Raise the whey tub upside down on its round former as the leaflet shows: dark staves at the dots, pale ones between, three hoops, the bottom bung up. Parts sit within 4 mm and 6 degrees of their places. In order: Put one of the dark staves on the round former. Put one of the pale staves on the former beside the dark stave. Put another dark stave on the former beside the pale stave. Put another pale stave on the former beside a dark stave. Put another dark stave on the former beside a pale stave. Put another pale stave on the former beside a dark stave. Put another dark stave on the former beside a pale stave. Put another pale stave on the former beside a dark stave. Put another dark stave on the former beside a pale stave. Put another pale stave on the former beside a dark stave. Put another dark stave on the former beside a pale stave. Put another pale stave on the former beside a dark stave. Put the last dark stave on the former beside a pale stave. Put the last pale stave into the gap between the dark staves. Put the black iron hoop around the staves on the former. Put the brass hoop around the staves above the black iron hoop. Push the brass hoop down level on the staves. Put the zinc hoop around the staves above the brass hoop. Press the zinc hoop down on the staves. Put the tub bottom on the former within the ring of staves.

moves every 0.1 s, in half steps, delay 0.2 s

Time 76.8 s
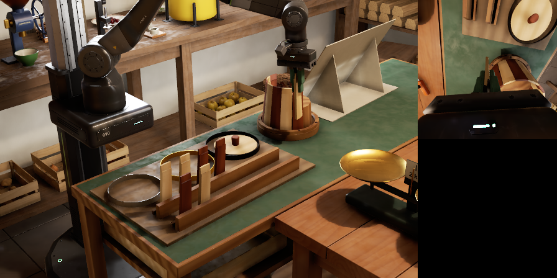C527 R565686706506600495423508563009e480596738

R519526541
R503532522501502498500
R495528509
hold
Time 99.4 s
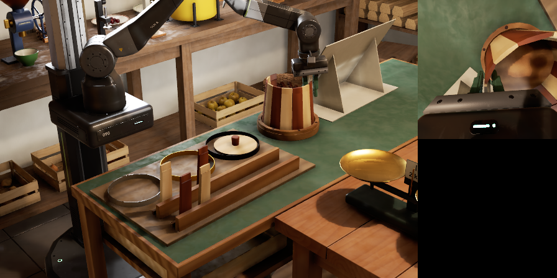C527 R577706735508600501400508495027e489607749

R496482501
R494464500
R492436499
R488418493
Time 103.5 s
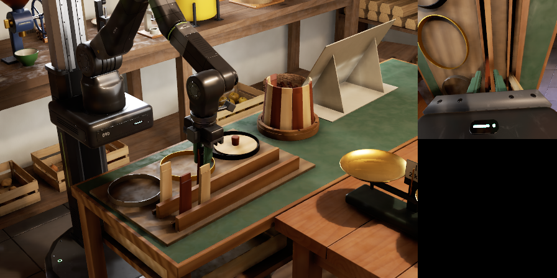C527 R489710626494600506568509427027e455597688

R499498502
hold
R499494502
R499480502
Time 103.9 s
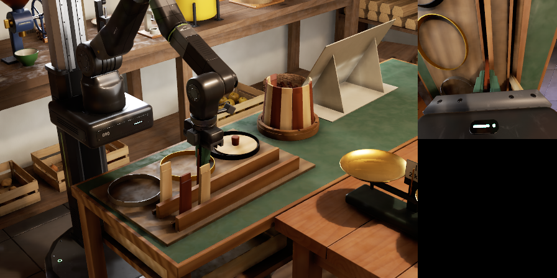C527 R489710626494600506568508427009e455597688

R497462503
R490436509
R484414522
R485400546500506500500
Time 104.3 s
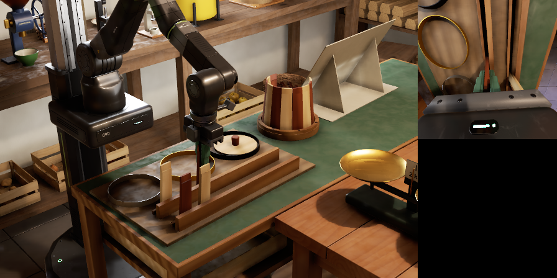C527 R489706627494600506568508427009e454595690

R494402568500512500500
R520418586502522501500
R545436598502530501500
R564454604502538501500
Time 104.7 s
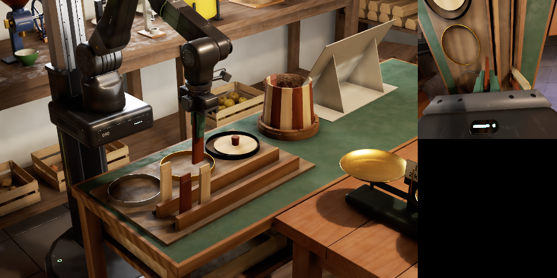C527 R487684638495600505563507423009e445581705

R571464607500544500500
R573470608500546500500
R575470609501546498500
R576470607501548498500
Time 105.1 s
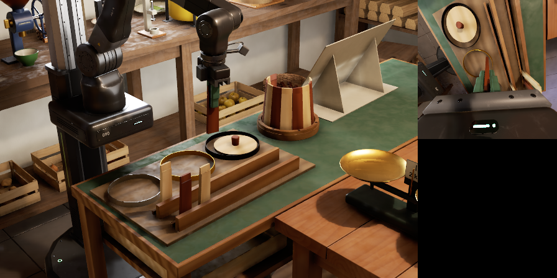C527 R501675660496600507538508408009e445576718

R576468607501548498500
R574468606503546499500
R574468606503546499500
R576470607500548500500
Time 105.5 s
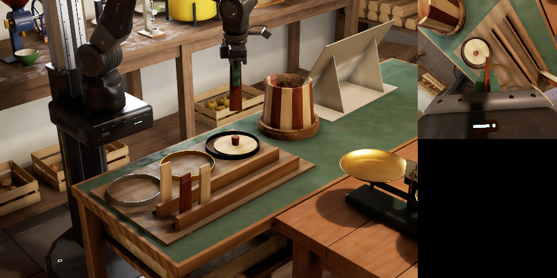C527 R517668683499600507503507400009e448574728

R574470606500548500500
R574468606501546498500
R574468606501546498500
R574470606501548498500
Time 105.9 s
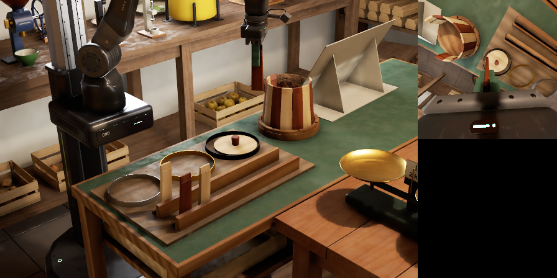C527 R534662706502600507469507405009e452575737

R575472604501548498500
R574480602501546498500
R573492597501544498500
R573514586501540498500
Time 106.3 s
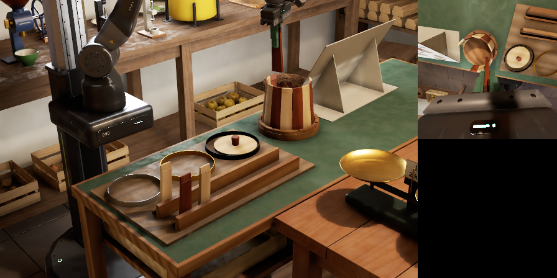C527 R549656726504600506441507419009e458578744

R570538570501536498500
R559564547501530498500
R548582526501524498500
R533590508501516498500
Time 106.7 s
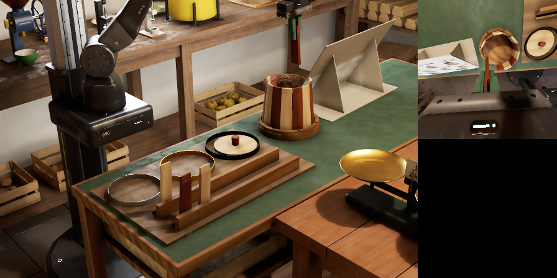C527 R567661746506600504418507443009e473589753

R524592494501508498500
R514590484500504500500
R509584482
R506564485
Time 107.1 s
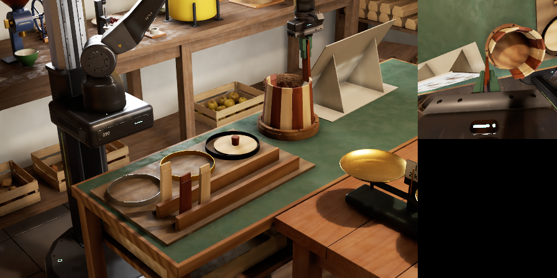C527 R574681747507600504413508451009e482598754

R502542488501500498500
R500520494
hold
hold
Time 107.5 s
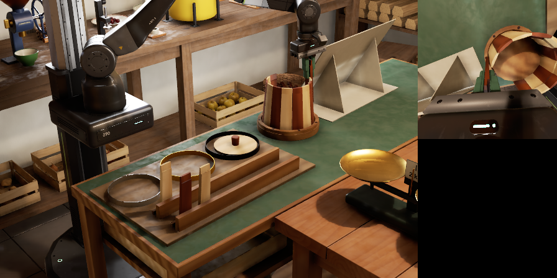C527 R576694744507600504413508452009e485602753

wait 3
R496498499
hold
R496496499
R496496501
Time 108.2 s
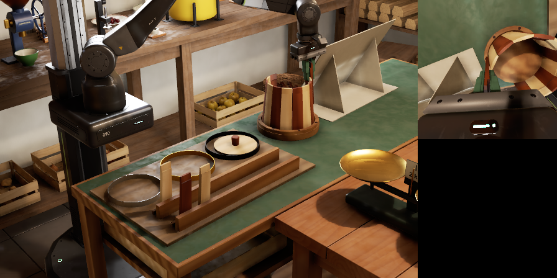C527 R576694744507600504413508452009e485602753

hold
R496500501
R494514500
R492530499
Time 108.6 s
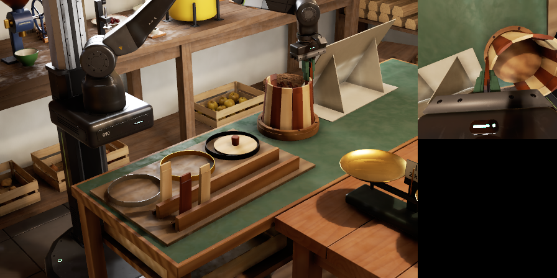C527 R575694744507600504413508452009e485602752

R492538497
R494538498
R494532498
R494522500
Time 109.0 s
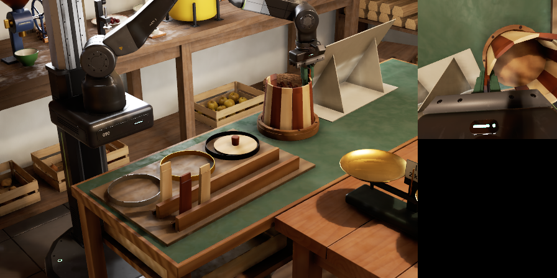C527 R574702743507600504413508452009e487604752

R496512501
R497508501500500500518
R498504499
hold
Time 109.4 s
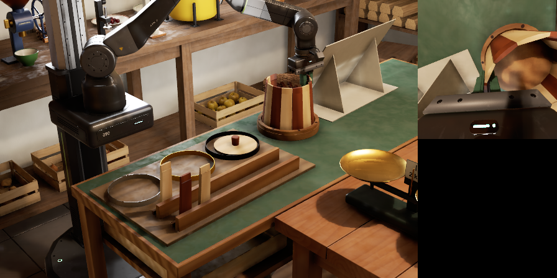C527 R574706743507600504413508452009e488605752

hold
hold
hold
R496494501
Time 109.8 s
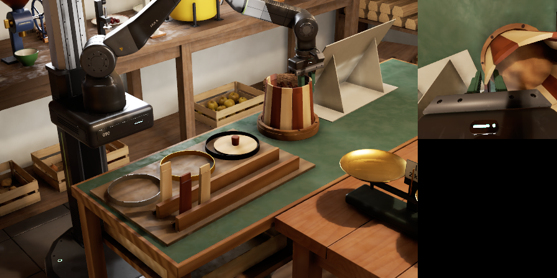C527 R574706743507600504413508452027e488606752

R496480501
R494460498
R491432495
R487412489
R476416472500498500500
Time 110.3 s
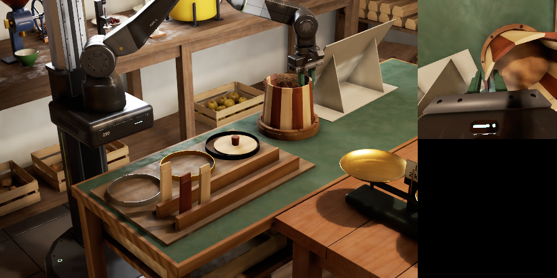C527 R574700743507600504413508452027e485602752

R467434452500494500500
R454462423500486500500
R442484402500478500500
R434498389500466500500
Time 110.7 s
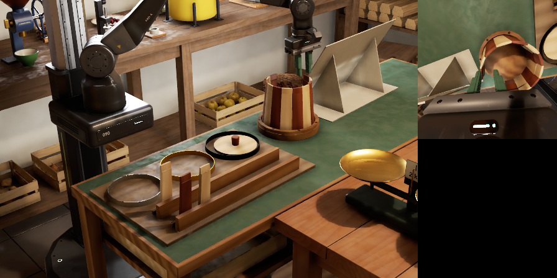C527 R569684735507600504414508449027e477593747

R431500385500456500500
R431502385500450500500
R431502385500448500500
R432504383499448502500
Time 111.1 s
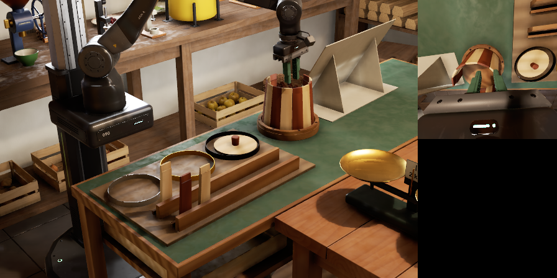C527 R555684711506600506431509428027e470588735

R432502383499448502500
R431502385500448500500
R431502385498448499500
R431502385498448499500
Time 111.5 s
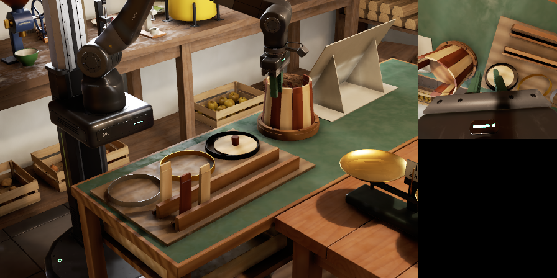C527 R541685686503600508464509407027e466587722

R432502383500448500500
R432502383500448500500
R432504383497448501500
R432502383497448501500
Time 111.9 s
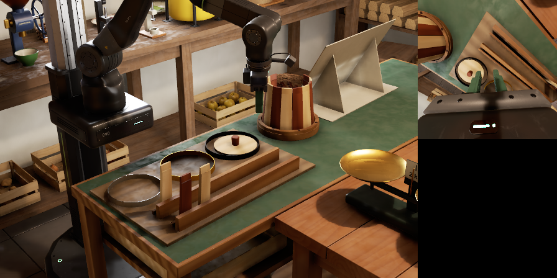C527 R526686661500600509502509400027e462589710

R432502383500448500500
R432504383500448500500
R431504385498450499500
R433502386498456499500
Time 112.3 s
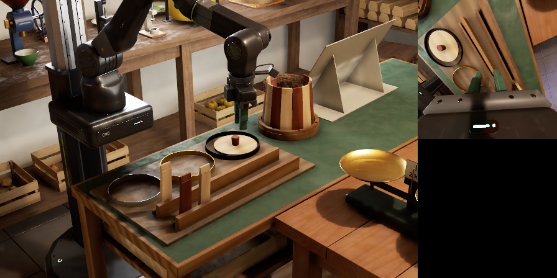C527 R514687639497600508535509407027e460593699

R435502387500464500500
R442504398499476502500
R450506416497488501500
R465512445498496499500
